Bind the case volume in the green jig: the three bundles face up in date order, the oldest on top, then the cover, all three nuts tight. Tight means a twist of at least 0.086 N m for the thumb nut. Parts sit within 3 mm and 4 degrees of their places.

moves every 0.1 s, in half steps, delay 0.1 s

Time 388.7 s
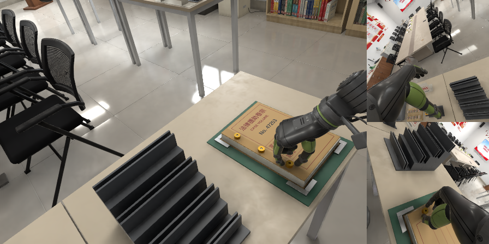C541 R543629347499600500402500518006t515531624i515562626m506543574r490540566l479539559e632543363 L461506304500600500584500446096t515512623i521394624m504394625r487393622l472396602e471508234

Rt500499500i500498499
Rt500504499i501493498
Rt501510497i502489496m500500497r500500497l500500498
Rt501512497i502487496
Rm500500497r500500497l500500497
Rt501511497m500500497r500500497
Ri502487496m500500497l501500498
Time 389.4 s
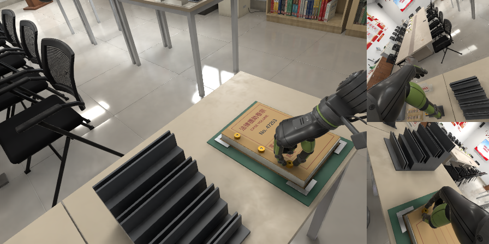C541 R543629347499600500402500518004t515533624i516560625m506544570r490540562l479539556e631543363 L461506304500600500584500446096t515512623i521394624m504394625r487393622l472396602e471508234

Rm500500497r500500497l501501498
hold
Rt501512496i502487495m500500497r500501497l500500498
Rm500500497l500500498
Ri502486495m500500497r500501497l500500498
Rm500500497
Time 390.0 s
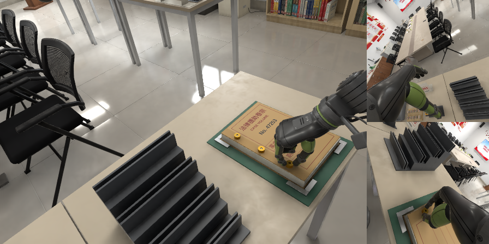C541 R543629347499600500402499518004t515533624i516559625m507544565r490541557l479540553e631543363 L461506304500600500584500446096t515512623i521394624m504394625r487393622l472396602e471508234

hold
Rt502512496m500501498r500501499l500501499
hold
hold
hold
Rr500501499l500501499
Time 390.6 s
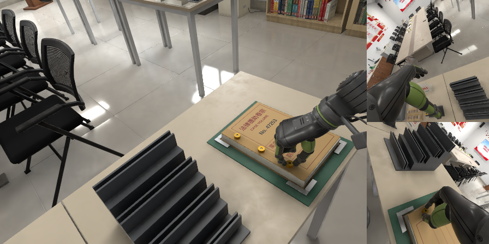C541 R543629347499600500402499518004t515533624i516560625m507545562r490542556l479541551e632543363 L461506304500600500584500446096t515512623i521394624m504394625r487393622l472396602e471508234

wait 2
Rt501509497i502491497m500500501r500499501l500499501
Rt500497500i500503500m500500502r500499502l500499502
Rt499495500i501505500m500500503r500499503l501499503
Rt495497500i505503500
Rt490500500i509499500m500500502r500500502l501500502
Rt488505500i511495500m500499502r500500502
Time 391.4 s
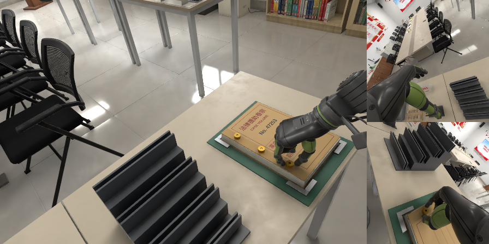C541 R544629347499600500402500518010t514529624i517564625m507545565r490542558l479541553e632543363 L461506304500600500584500446096t515512623i521394624m504394625r487393622l472396602e471508234

Rt491507500i508494500l500500501
Rt499509500i502492499m500500502l500500501
Rt507512499i495488497r500499501
Rt511514497i493485495
Rt513508498i495490496l500499501
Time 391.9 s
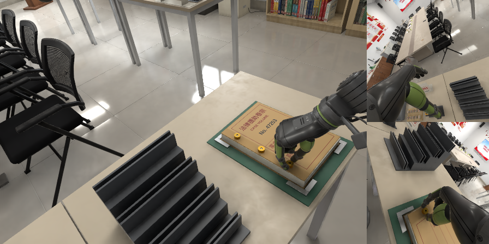C541 R543629347499600500402500518000t505538624i526555625m507545568r490541561l479541555e632543363 L461506304500600500584500446096t515512623i521394624m504394625r487393622l472396602e471508234

Rm500500501r500500501
Rt513509498i496490496
Rt511511497i495489495
R500498496t511512496
Rt511513495i495487494
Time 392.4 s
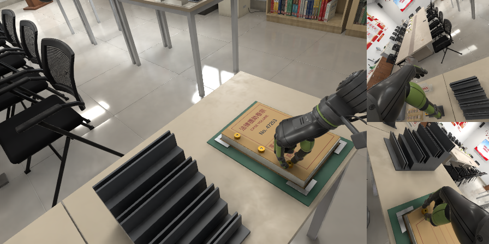C541 R543629347499600500402499518000t508535624i523556626m507545569r490541562l479540556e632543363 L461506305500600500584500446096t515512623i521394624m504394625r487393622l472396602e471508234

Rt511515494
hold
Ri501485495
Rt502500499i499501500
Rt502496500i499504500
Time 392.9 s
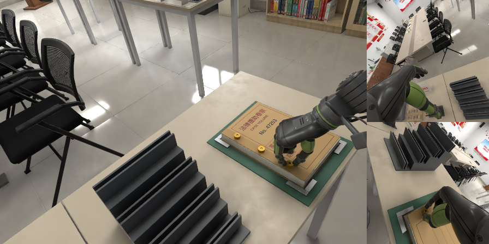C541 R543629347499600500402499518004t515533624i516559626m507545569r490541562l479540556e631543363 L461506305500600500584500446096t515512623i521394624m504394625r487393622l472396602e471508234

Rt501495500i499505500
Rt498497500i502503500l500500501
Rt492500500i508501500
Rt487504500i511496500
Rt488506500i511494500
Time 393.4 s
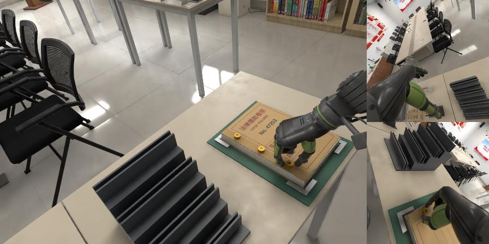C541 R543629347500600500402500518010t511529624i520563626m507545569r490541562l479540557e631543363 L461506304500600500584500446096t515512623i521394624m504394625r487393622l472396602e471508234

Rt495508499i505493499
Rt504511498i498490497
Rt510514497i493486495
Rt513510499
Ri496490497
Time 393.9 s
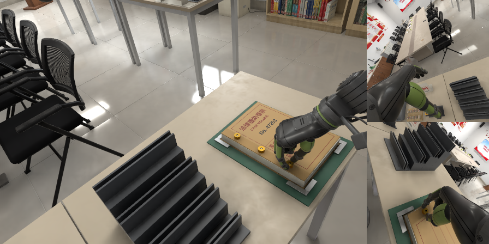C541 R543629347500600500402500518000t505537623i525555625m507545569r490541562l479540557e631543363 L461506304500600500584500446096t515512623i521394624m504394625r487393622l472396602e471508234

Rt512510498i497490496
Rt512511497i496490496
Rt512512496i496489495
Rt512513495i495488494
hold
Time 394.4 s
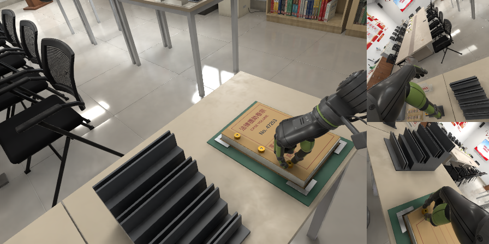C541 R543629347499600500402499518001t508535624i522557626m507545569r490541562l479540557e631543363 L461506304500600500584500446096t515512623i521394624m504394625r487393622l472396602e471508234

Rt511515494
Ri500485495
Rt504500499i498501500
Rt502498499i498503500
Rt502496500i499505500
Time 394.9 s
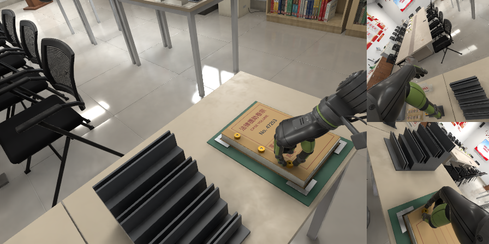C541 R543629347499600500402499518005t515532624i516560626m507545569r490541562l479540557e631543363 L461506304500600500584500446096t515512623i521394624m504394625r487393622l472396602e471508234

Rt499497500i500503500
Rt494498500i506502500
Rt488502500i510498500
Rt487505500i512495500
Rt492507500i508493500
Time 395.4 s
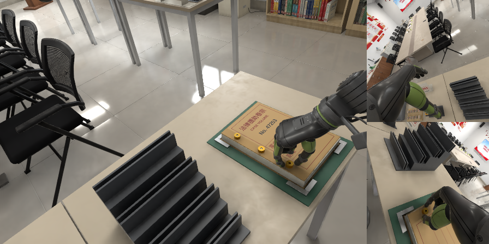C541 R543629347500600500402500518009t508530624i523563626m507545569r490541562l479540557e631543363 L461506304500600500584500446096t515512623i521394624m504394625r487393622l472396602e471508234

Rt501510499i501491498
Rt508513498i494487496
Rt511514497i493485495
Rt512509499i495490497
Rt512509498
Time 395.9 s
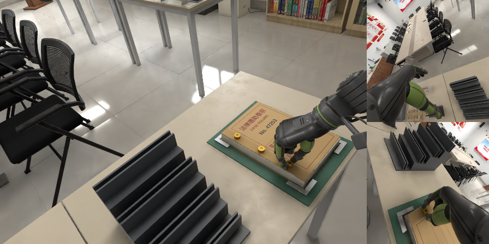C541 R543629347499600500402500518000t505537624i525555625m507545569r490541562l479540557e631543363 L461506304500600500584500446096t515512623i521394624m504394625r487393622l472396602e471508234

Rt512510497i495490495
Rt512511496
Rt512513495
Rt512514495i497487494
Ri497486494
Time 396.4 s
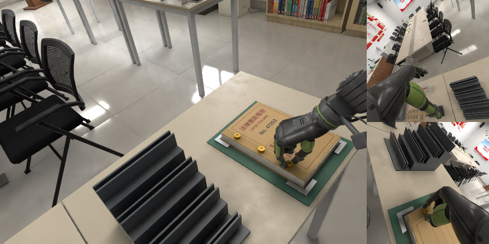C541 R543629347499600500402499518002t509534624i521557626m507545569r490541562l479540557e631543363 L461506304500600500584500446096t515512623i521394624m504394625r487393622l472396602e471508234

Rt510516494
hold
Rt503499499i499502500
Rt502496500i499505500
Rt501496500
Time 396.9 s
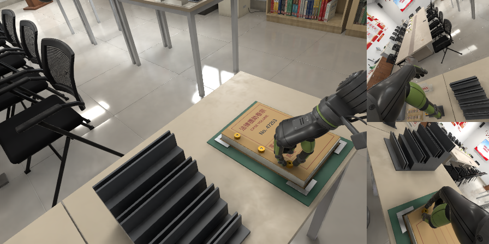C541 R543629347499600500402500518006t516532624i516560626m507545569r490541562l479540557e631543363 L461506304500600500584500446096t515512623i521394624m504394625r487393622l472396602e471508234

Rt496497500i502503500
Rt490500500i508500500
Rt487504500i512496500
Rt489506500i511494500
Rt497509499i504492499
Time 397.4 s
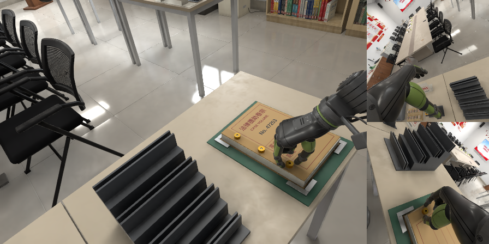C541 R543629347500600500402500518007t505531624i526562626m507545569r490541562l479540557e631543363 L461506304500600500584500446096t515512623i521394624m504394625r487393622l472396602e471508234

Rt505512498i496488497
Rt511515497i493485495
Rt513509499i495489497
Ri495490497
Rt512509498i495490496
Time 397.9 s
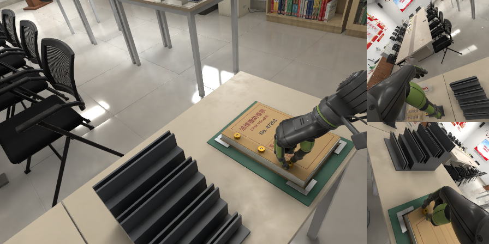C541 R543629347499600500402500518000t505537624i526554625m507545569r490541562l479540557e631543363 L461506304500600500584500446096t515512623i521394624m504394625r487393622l472396602e471508234

Rt512511497i495489495
Rt512512495i496489494
Rt512513495i496488494
Rt512514494
Rt511515495
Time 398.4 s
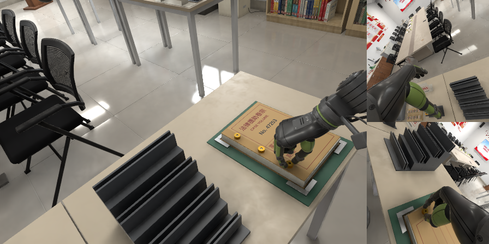C541 R543629347499600500402500518003t510534624i520558626m507545569r490541562l479540557e631543363 L461506304500600500584500446096t515512623i521394624m504394625r487393622l472396602e471508234

Ri499485495
Rt503500500i497501500
Rt502497500i498504500
Rt501496500i499505500
Rt498497499i501503499
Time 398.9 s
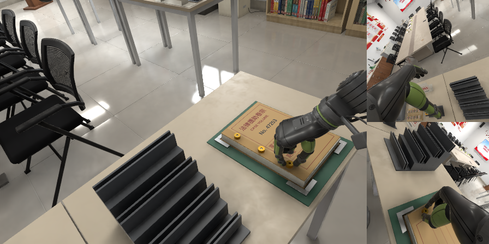C541 R543629347499600500402500518007t516531624i515562626m507545569r490541562l479540557e631543363 L461506304500600500584500446096t515512623i521394624m504394625r487393622l472396602e471508234

Rt493499500i507501500
Rt488503500i511497500
Rt488506500i512494500
Rt493507499i506493499
Rt502510499i499490498
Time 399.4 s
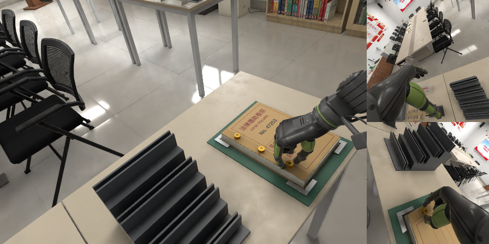C541 R543629347500600500402500518004t504532624i527560626m507545569r490541562l479540557e631543363 L461506304500600500584500446096t515512623i521394624m504394625r487393622l472396602e471508234

Rt509513498i494487496
Rt511514497i493486495
Rt512509499i495490497
Rt512509498i496490496
Rt513510497
